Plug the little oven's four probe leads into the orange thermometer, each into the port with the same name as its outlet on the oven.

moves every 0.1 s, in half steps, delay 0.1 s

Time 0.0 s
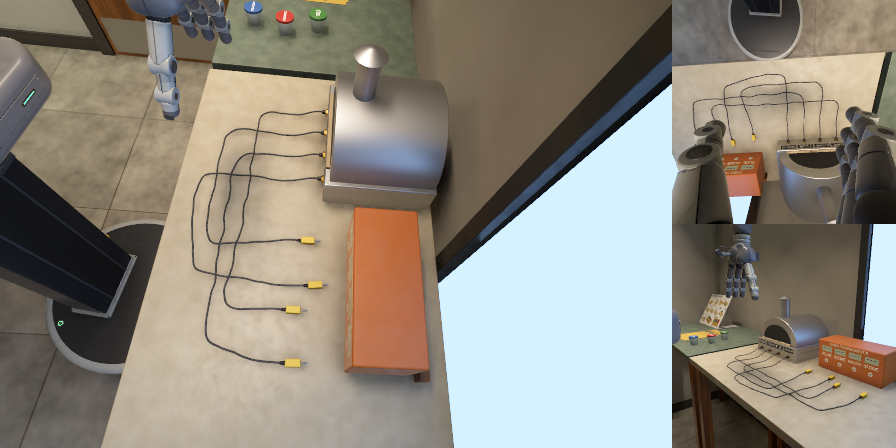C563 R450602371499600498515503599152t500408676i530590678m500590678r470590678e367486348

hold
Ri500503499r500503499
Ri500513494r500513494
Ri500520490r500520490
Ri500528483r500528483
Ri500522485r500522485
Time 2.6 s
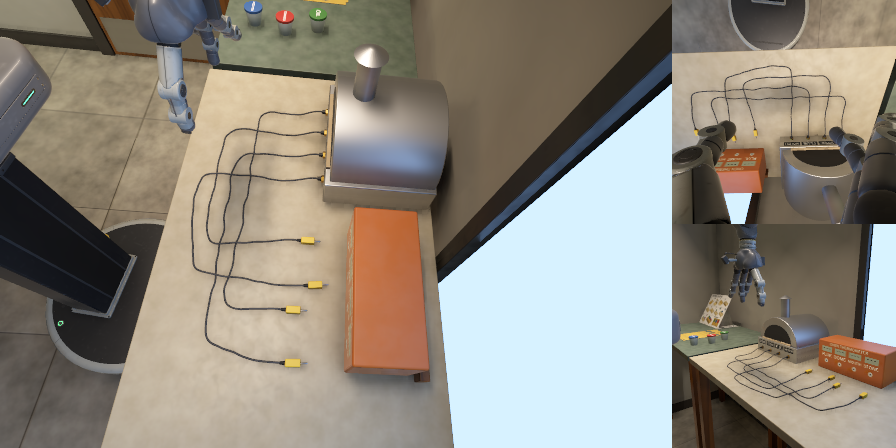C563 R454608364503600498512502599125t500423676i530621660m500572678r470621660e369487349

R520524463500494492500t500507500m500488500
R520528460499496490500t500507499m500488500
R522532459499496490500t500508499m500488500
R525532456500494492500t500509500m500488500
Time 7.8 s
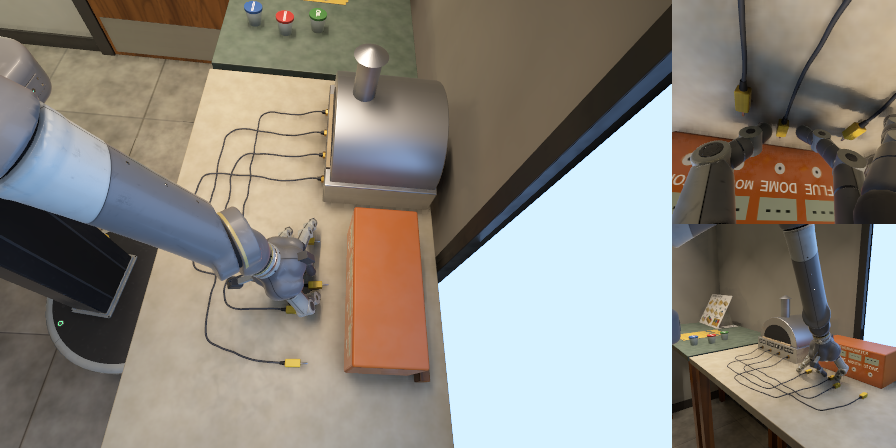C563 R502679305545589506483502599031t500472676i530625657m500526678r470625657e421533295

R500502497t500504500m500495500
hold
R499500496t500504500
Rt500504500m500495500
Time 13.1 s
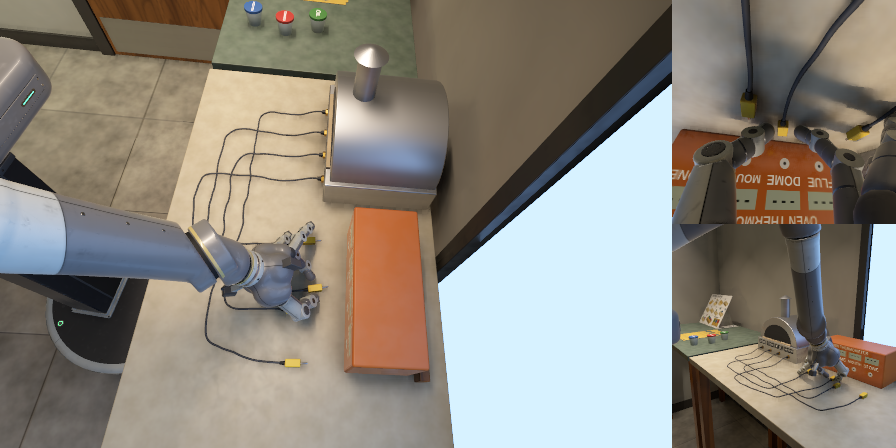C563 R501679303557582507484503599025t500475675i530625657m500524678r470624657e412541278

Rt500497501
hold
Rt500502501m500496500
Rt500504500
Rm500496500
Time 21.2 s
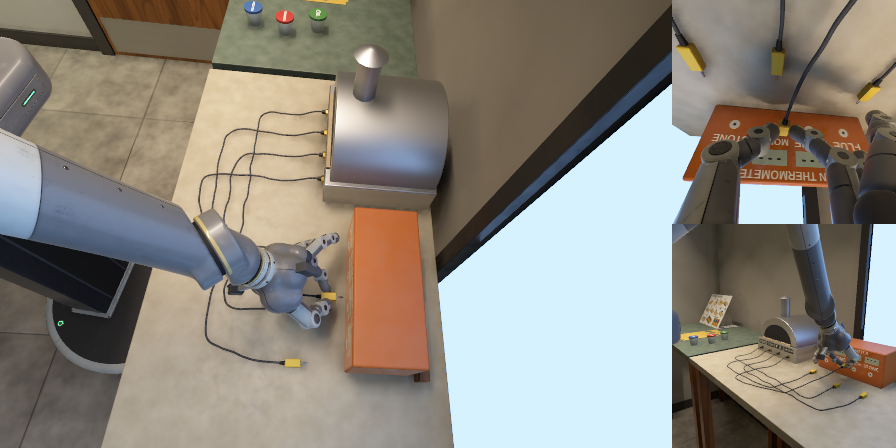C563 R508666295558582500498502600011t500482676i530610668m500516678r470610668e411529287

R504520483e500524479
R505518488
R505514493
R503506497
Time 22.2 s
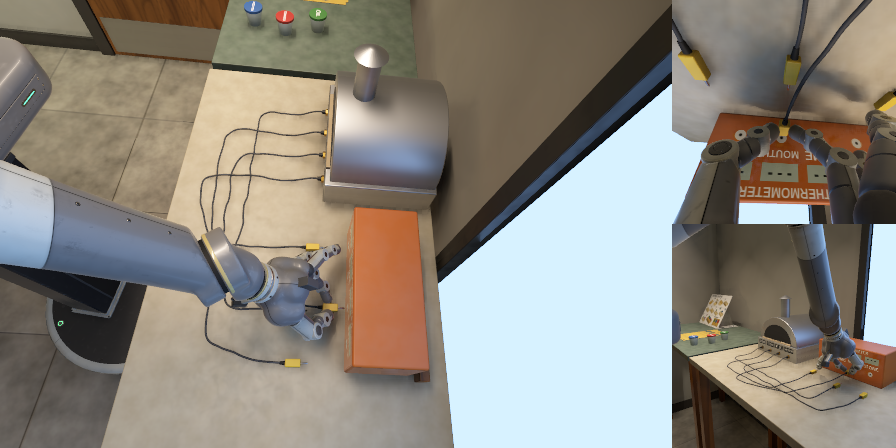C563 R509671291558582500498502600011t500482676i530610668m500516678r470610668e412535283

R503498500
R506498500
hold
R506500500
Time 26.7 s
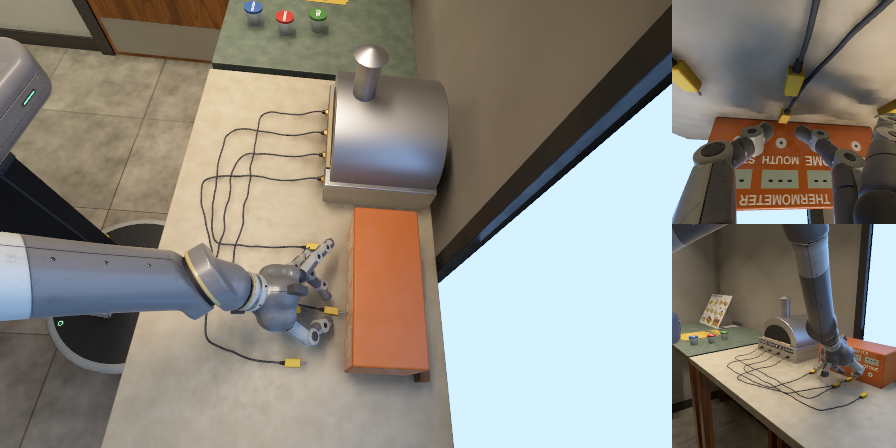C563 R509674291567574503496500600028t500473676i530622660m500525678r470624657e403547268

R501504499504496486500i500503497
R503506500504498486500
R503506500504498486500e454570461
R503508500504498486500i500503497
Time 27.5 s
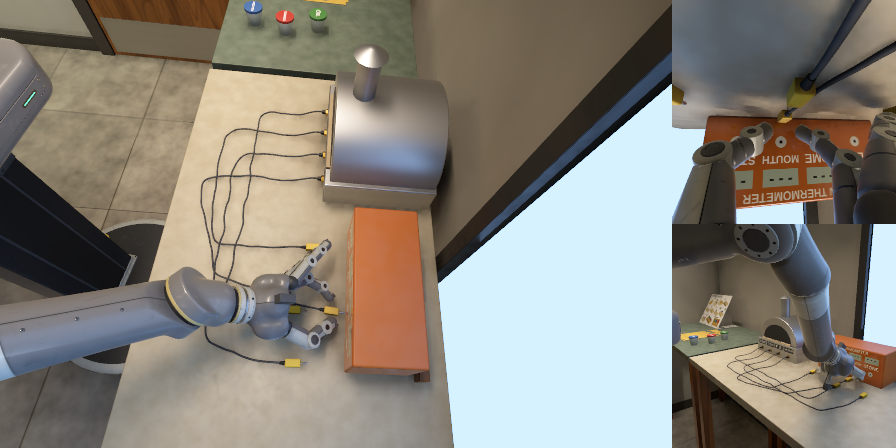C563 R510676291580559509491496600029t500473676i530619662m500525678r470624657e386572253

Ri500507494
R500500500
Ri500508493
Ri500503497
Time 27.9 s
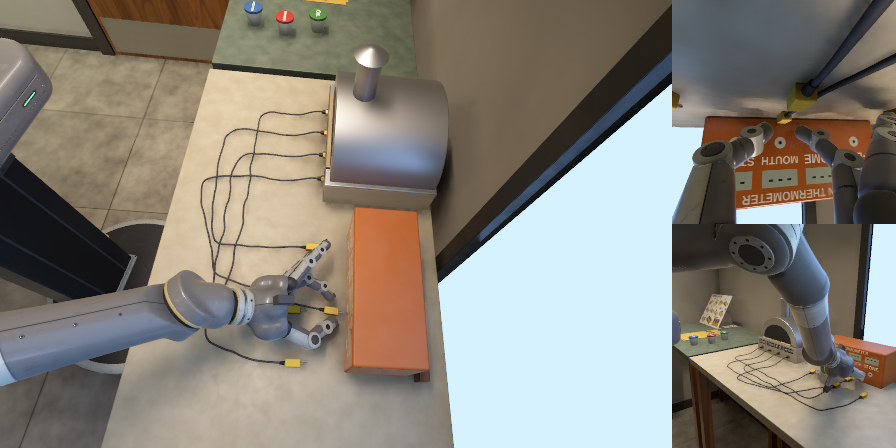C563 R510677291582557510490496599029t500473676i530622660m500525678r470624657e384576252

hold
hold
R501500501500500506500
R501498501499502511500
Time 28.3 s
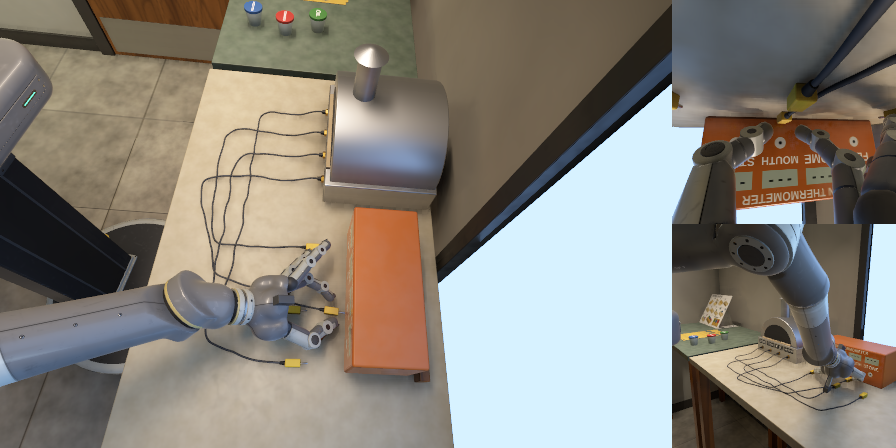C563 R510677291582557510490496599029t500473676i530625657m500525678r470624657e384576252

R503498503498502515500
R501498504496504517500
R501496501496504520500
R501496501496504522500
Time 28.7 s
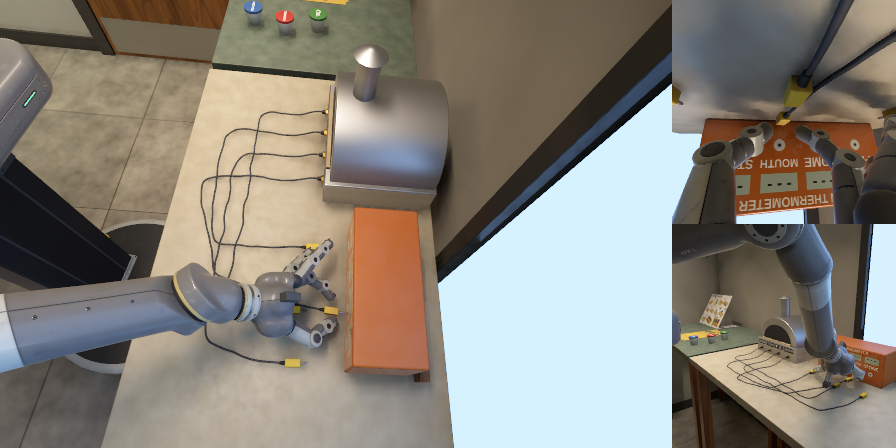C563 R511677291576565508493496600029t500473676i530625657m500525678r470624657e393564257

R503496503496504522500
R503498503497504524500
R501498501496504525500
R503496500496504525500
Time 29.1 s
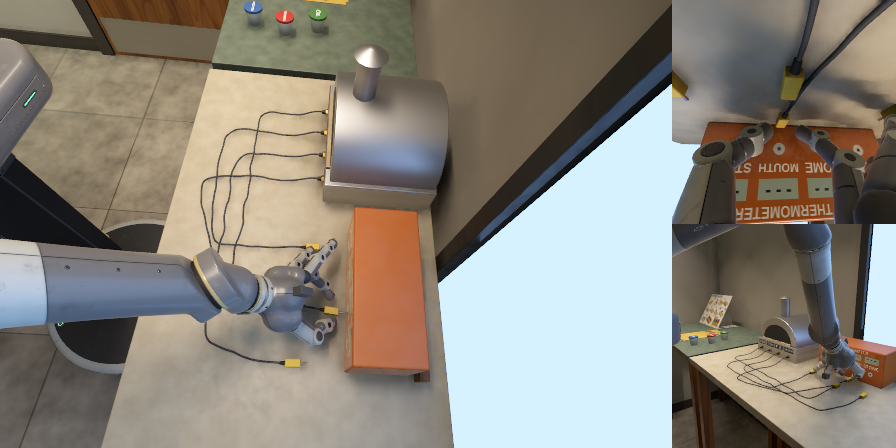C563 R511677292564577505496498600029t500473676i530625657m500525678r470624657e407547271

R501496501497506527500
R503496500496506528500
R504496502494504527500
R504496502496504522500
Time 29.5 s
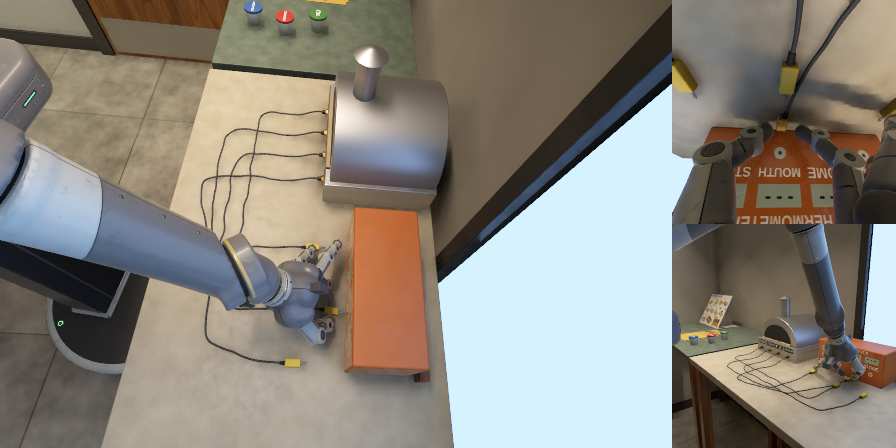C563 R511676292549587501499500600029t500473676i530625657m500525678r470624657e421536292

R500500500496504517500
R499502499497502511500
R500508500
R500514500
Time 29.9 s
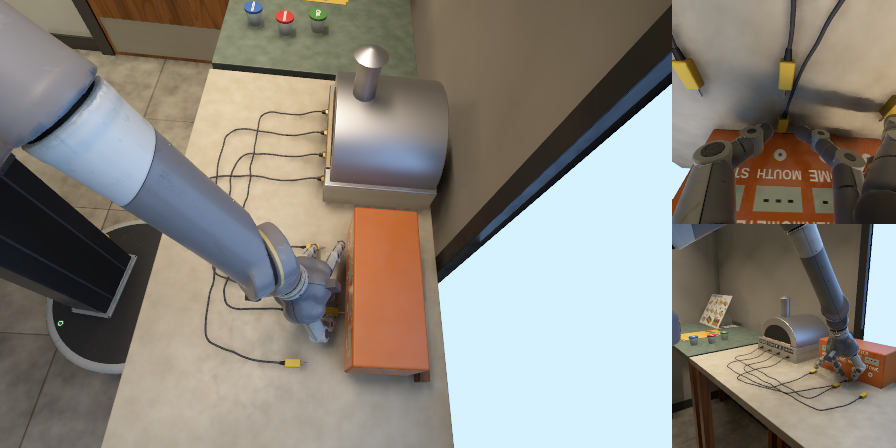C563 R511676292538593498502502600029t500473676i530625657m500525678r470624657e428533308

R497514497
R497512497
hold
hold
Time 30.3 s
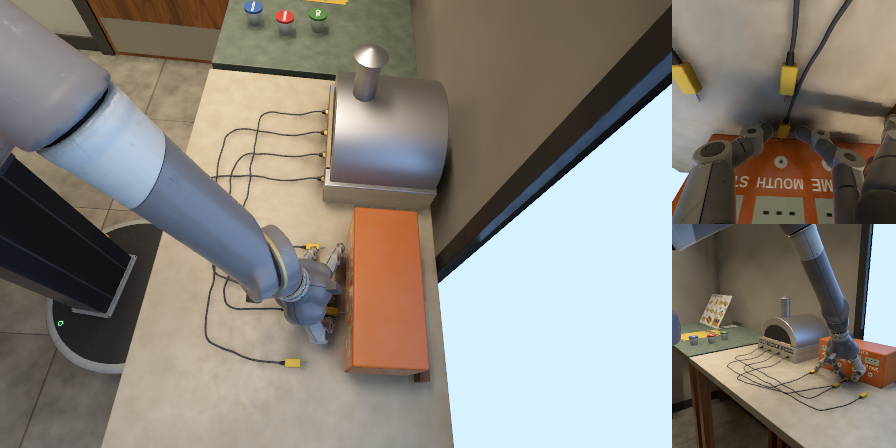C563 R511678291537593497502502600028t500473676i530625657m500525678r470624657e430535308

hold
Rt500505500m500495500
hold
Rm500495500
R500504503t500505500m500495500
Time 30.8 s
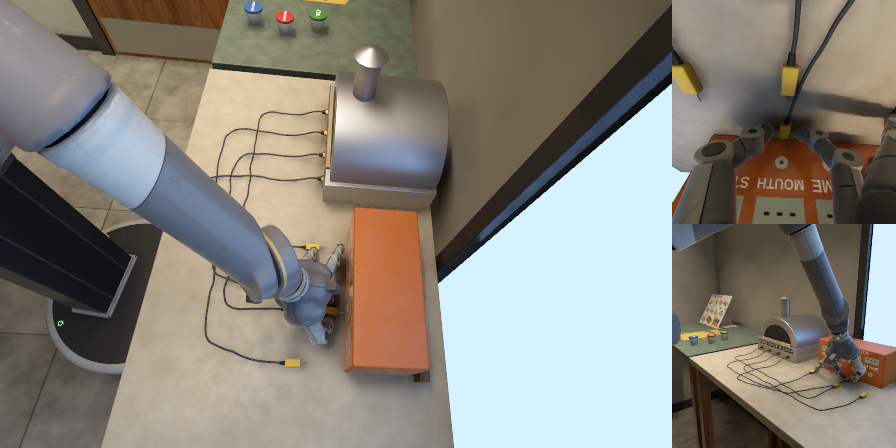C563 R511678291537593497502503600024t500475676i530625657m500522678r470624657e430535308

Rt500505500m500495500
Rt500505500m500495500
Rt500501499m500498499
Rt500505499i500497503m500494498r500497502
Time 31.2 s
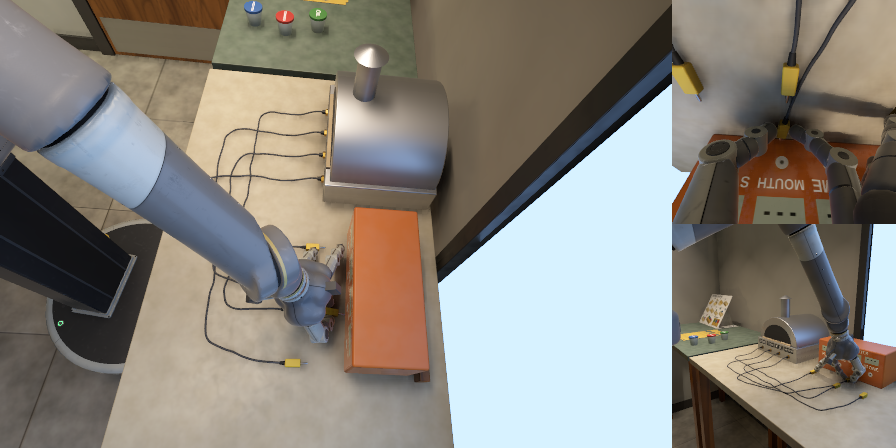C563 R511678291537593497502503600014t500479676i530625657m500517678r470624657e430535308

Rt500507498i500493506m500491497r500493506
Ri500493506m500491497r500493506
Ri500492506r500492506
Ri500492506r500492506
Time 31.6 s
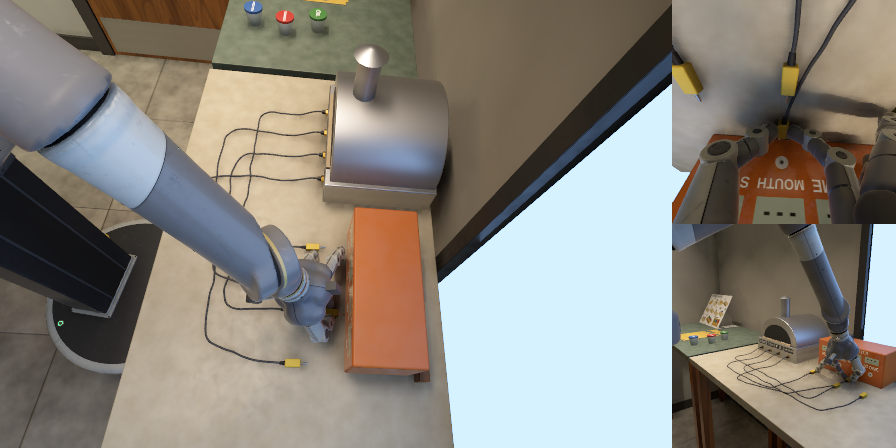C563 R511678291537593497502503600010t500480676i530619662m500514677r470619662e430535308

Ri500492506r500492506
Ri500492505r500492505
Ri500492505r500492505
R500502503i500492505r500492505
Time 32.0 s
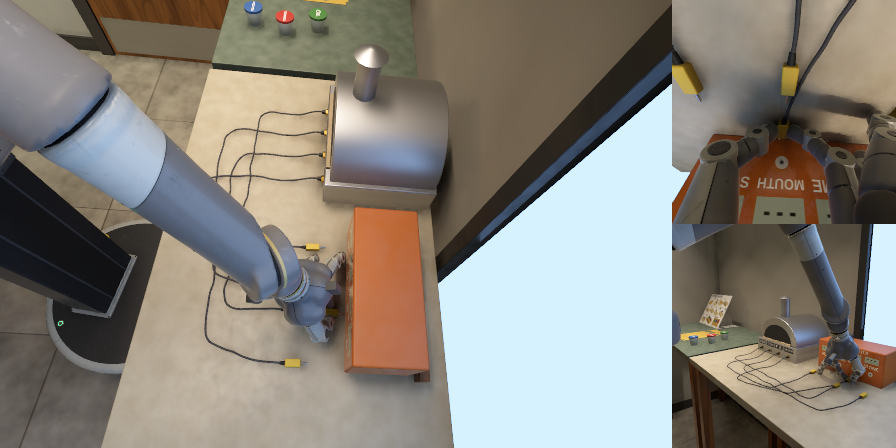C563 R511678291537593497502503600010t500480676i530610668m500514677r470610669e430535308

R500498503i500492505r500492505
R500492503
R499488501t500504499i500496502m500495499r500498501
R499488501i500500499r500502498
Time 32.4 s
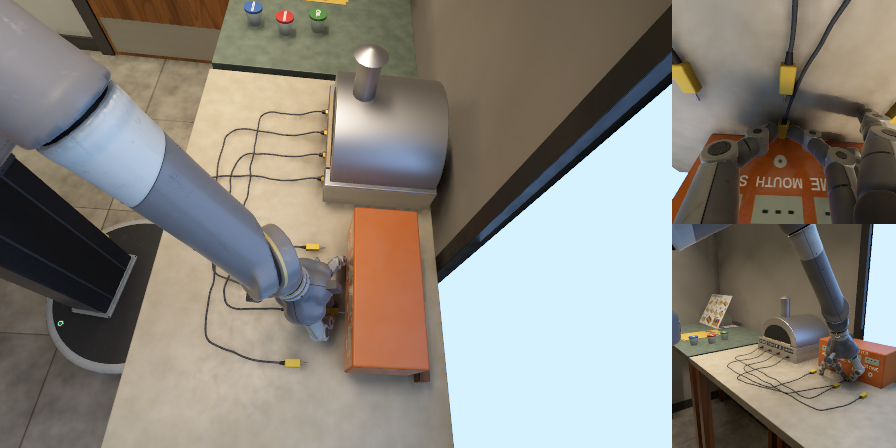C563 R511678292537593497502502600010t500480676i530602673m500514677r470600674e429535308

R497486503t500503499i500503498m500497499r500504497
R497486503i500506496r500506496
R494488503i500506496r500507496
R493488501i500506497r500506497
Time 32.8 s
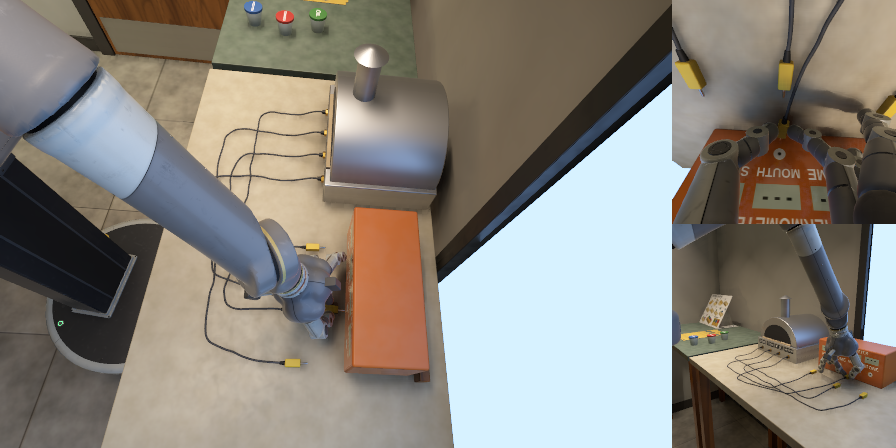C563 R510675292537593497502502600011t500480676i530603672m500515678r470603672e428532309

R493490498t500501500i500519486m500502501r500519487
R496494498r500516489
Ri500513490r500513490
hold
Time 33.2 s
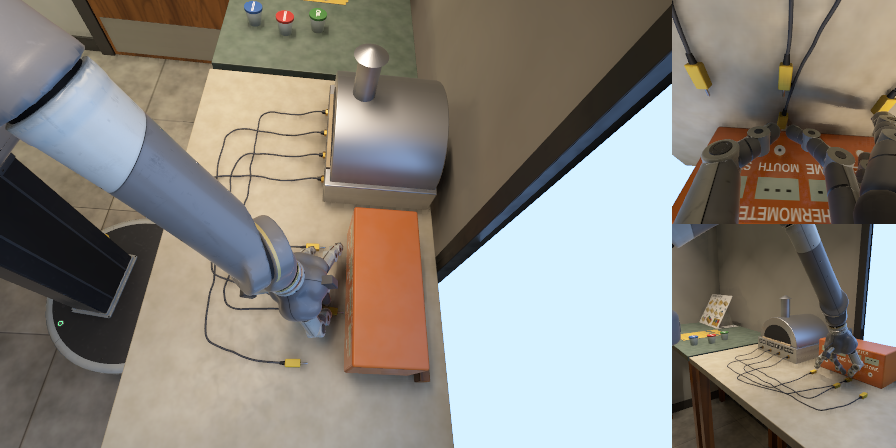C563 R509673292537593497502502600008t500482675i530619661m500514678r470620661e427530309

hold
R499502499500502494500t500492500m500509500
R497502497500502492500t500488500m500513500
R496502496501502489500
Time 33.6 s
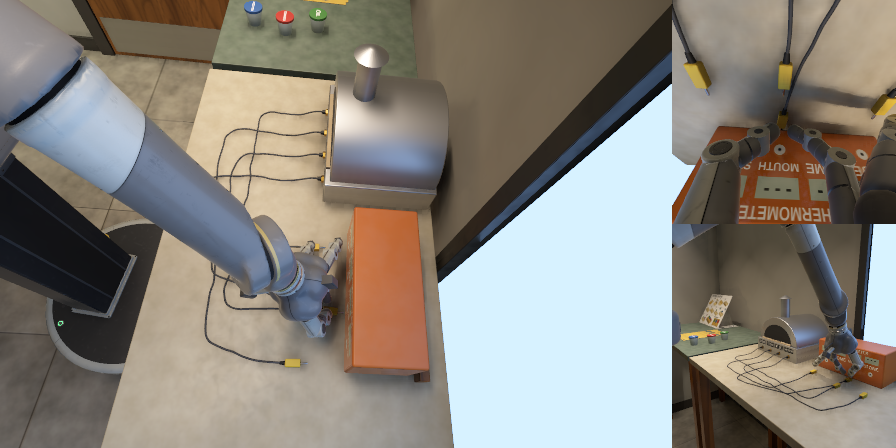C563 R509673292539592497502502600011t500481676i530625657m500516678r470625657e426530308

R496502496501504486500
R496506498499504484500
R497506497501504483500
R499504499501504480500e462526419
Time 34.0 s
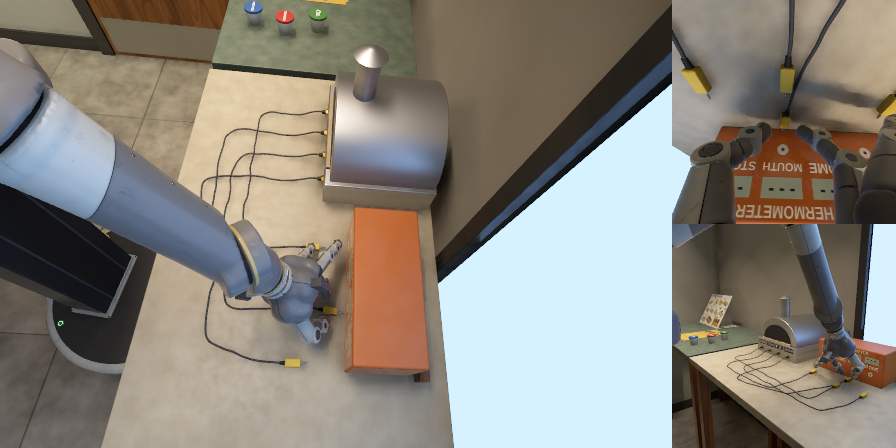C563 R508674291547588496505502600033t500471676i530625657m500527678r470625657e422531298

R499506499501504480500
R497508497501504480500
R497510497501504480500e453552418
R499510499501502483500
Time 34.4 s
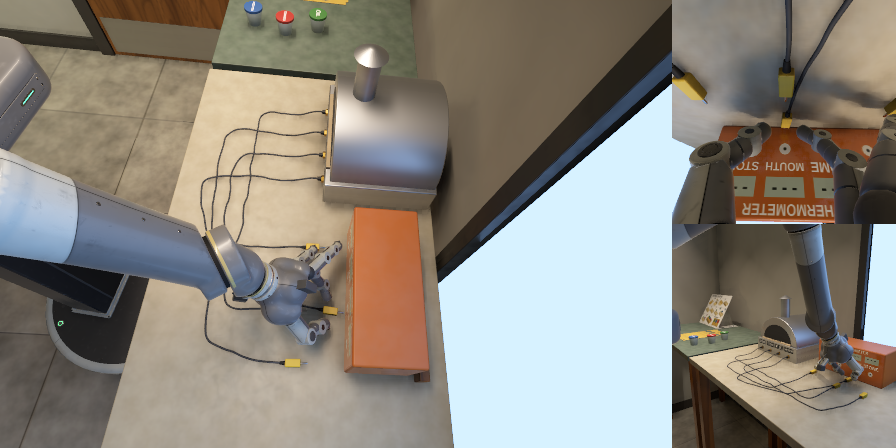C563 R508675291559581494509501600033t500471676i530625657m500527678r470625657e414538282

R499510499501502486500
R500510503
R501512504
R501510504
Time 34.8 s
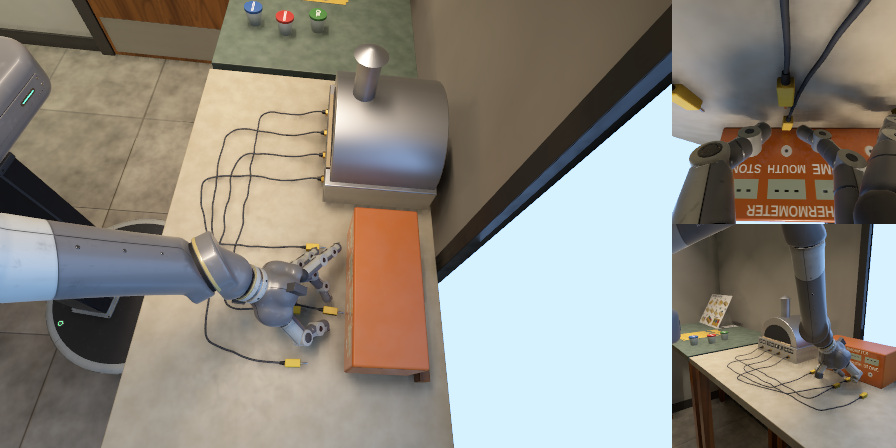C563 R508677291566575493511499599033t500471676i530625657m500527678r470625657e409546272

R500508506
R501508507i500499501
R501508510
R501508507
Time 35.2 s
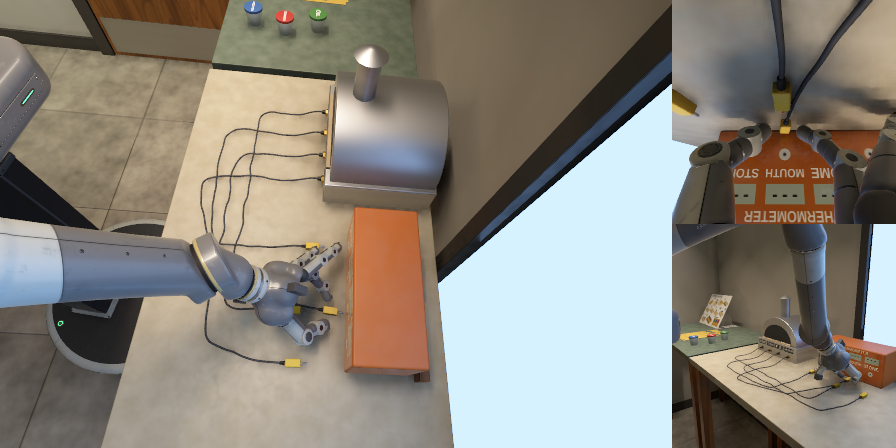C563 R509679292566575494511498599033t500471676i530626656m500527678r470625657e409548271

R501508504i500498501
hold
Ri500497502
Ri500496503
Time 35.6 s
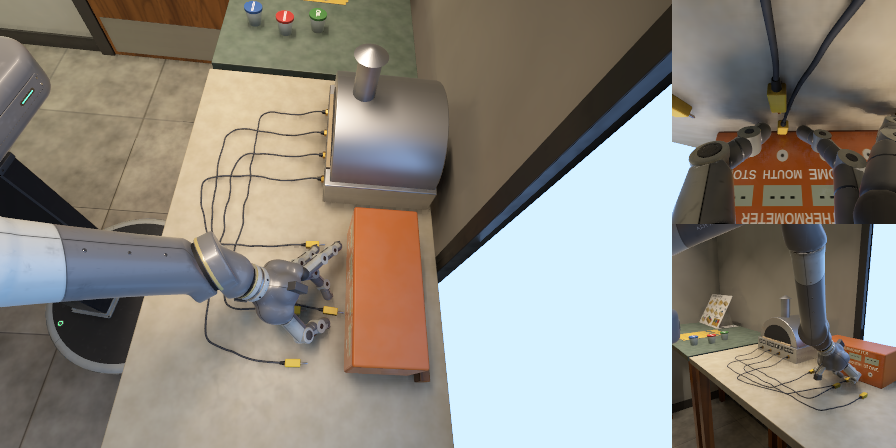C563 R509679292566575495511498599034t500470676i530626656m500527678r470625657e409548272

Ri500495504
Rt500501501
R500508500i500495503
Ri500495503
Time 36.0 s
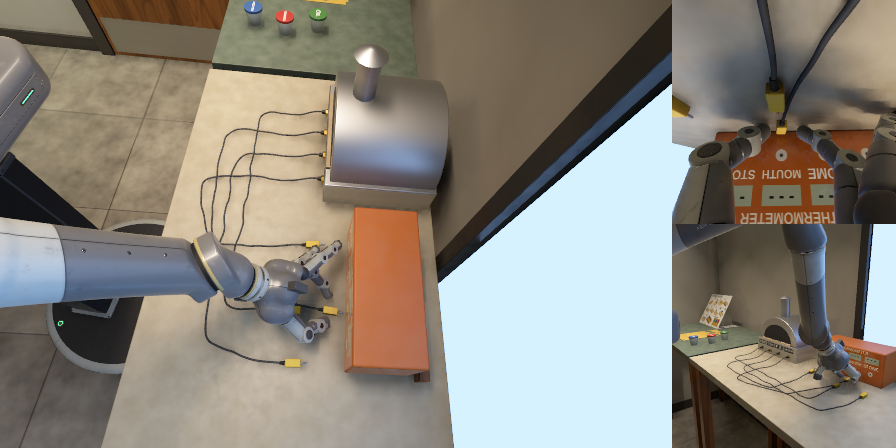C563 R509679293566575495510497599034t500470676i530623658m500527678r470625657e409548271

Ri500502497
Ri500502496
R501506499i500502496
R499502499t500501500i500503495
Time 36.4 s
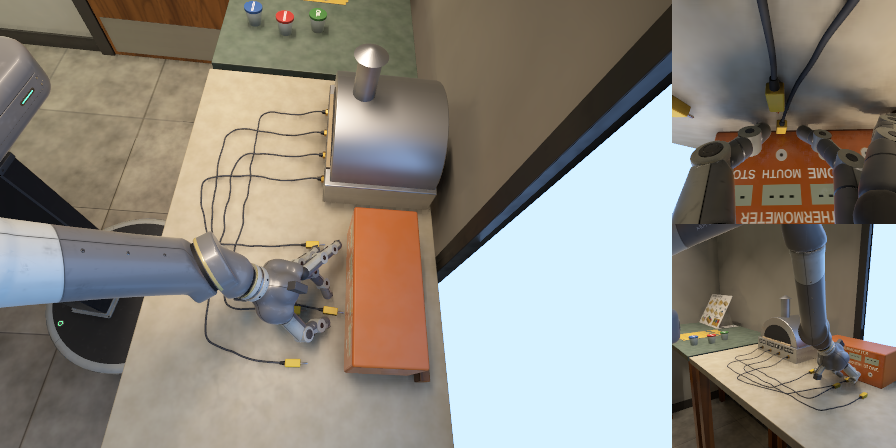C563 R509679293566575495511497599034t500470676i530623658m500527678r470625657e409548271

R500500497t500501499i500498499
R499500496i500500498
R499500493t500500499i500503494
R499502490t500499500i500507491
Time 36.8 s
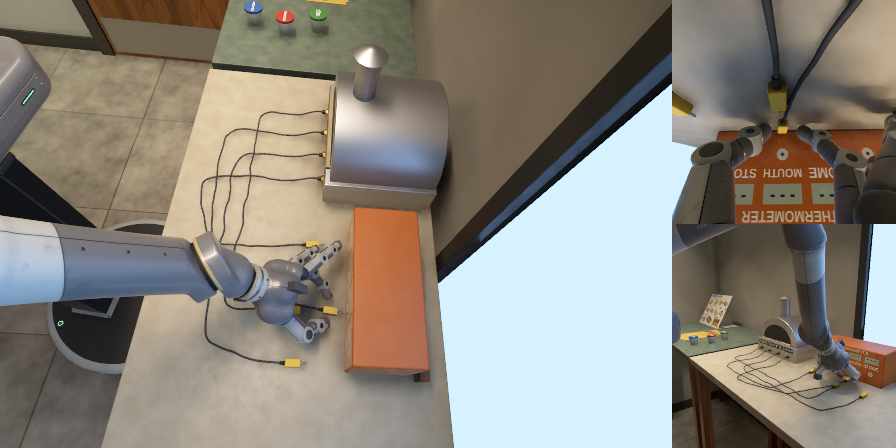C563 R508678292566575495511497599033t500471676i530625656m500527678r470625657e409548272

R500506492
R501506499i500508493
R500504500i500507496
R500506503i500506497
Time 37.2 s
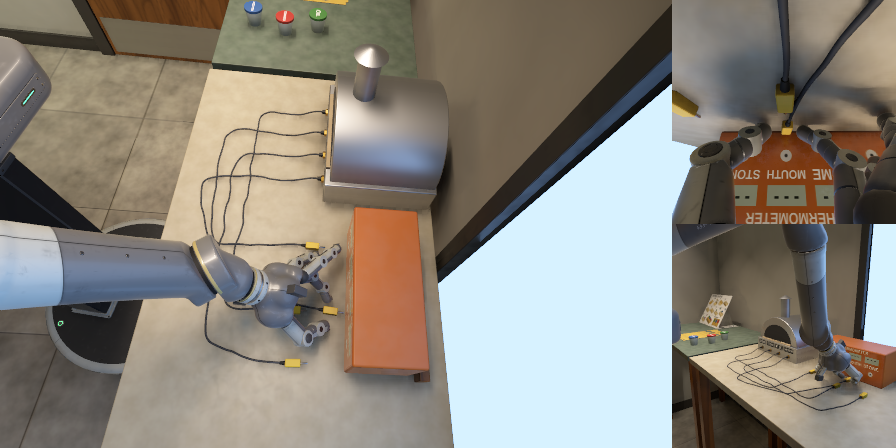C563 R508679291566575494511499599033t500471676i530619660m500527678r470625657e409548271

R501506507
R502506509500500500500
Ri500499501
R501506504
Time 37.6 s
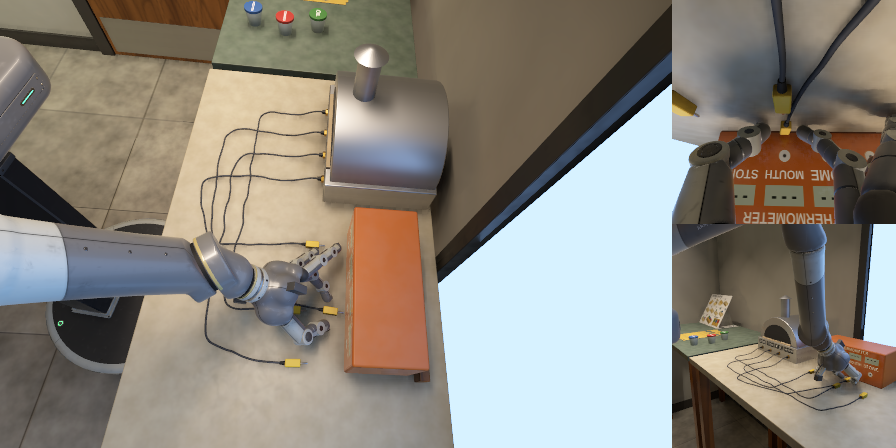C563 R509679292567574493511500599035t500469676i530625656m500527678r470625657e410548272

hold
hold
Rt500502500
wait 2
R501506504t500507500m500493500
R500506506t500512500m500488500
R500506506t500513500
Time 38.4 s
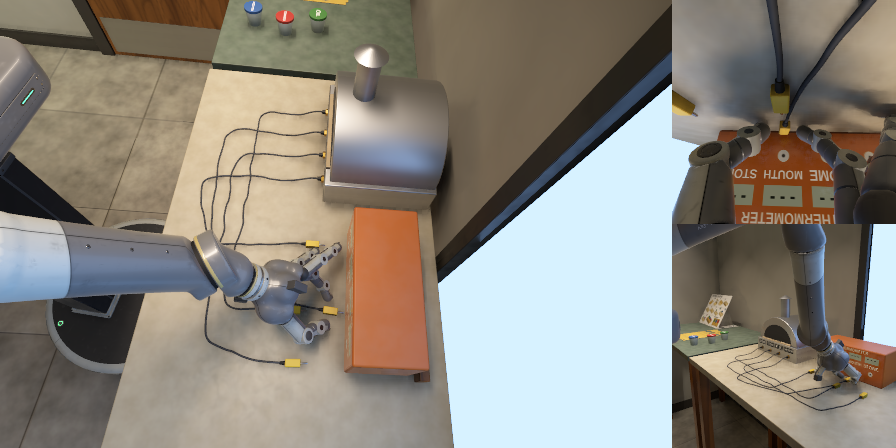C563 R509679292567574492511500599033t500469676i530625657m500526678r470625657e410548272

Rt500504499i500498501m500496499r500499501
Rt500506498i500495505m500494498r500496504
R500506503t500506498i500493506m500494498r500493506
Ri500492506r500493506
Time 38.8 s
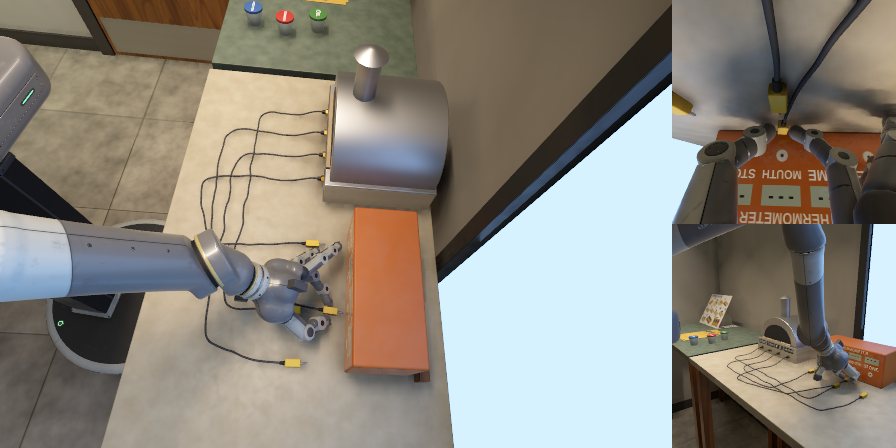C563 R509679292567574493511500599016t500477676i530623658m500516677r470624658e410548273

Ri500492506r500494505
Ri500492506r500495504
Ri500492506m500496499
hold
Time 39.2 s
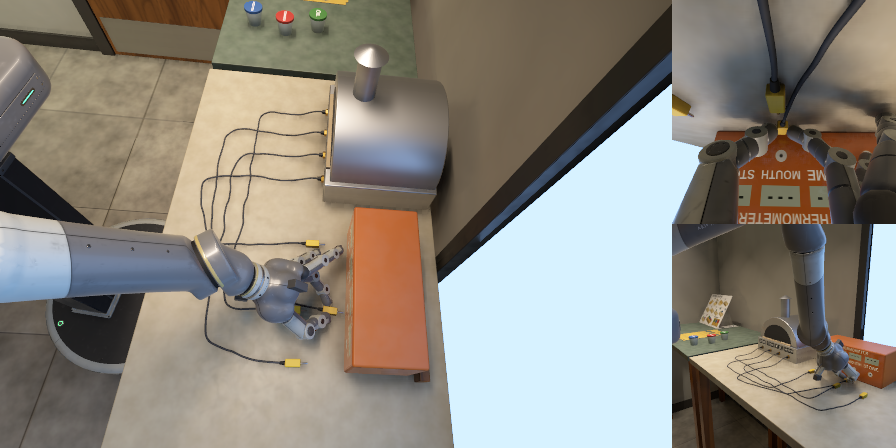C563 R509679293567574494511499599011t500479675i530618662m500514677r470616664e410548272

Ri500492506
hold
R500502500
R500500500
R501496499
